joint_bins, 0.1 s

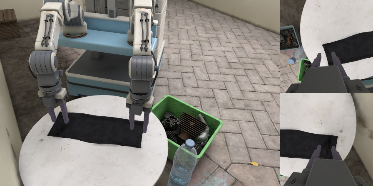R joints -19 61 48 0 71 13, 839 7 381, 0 0 -100, 10 -99 0, 36. L joints 12 52 63 0 65 -17, 828 303 404, 0 0 -100, -9 -100 0, 36. Torso joints 163. Camera 1322 392 960, -77 -14 -62, -21 98 4

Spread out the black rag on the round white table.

128 128 128 128 128 128 115 128 128 127 128 128 131 113 128
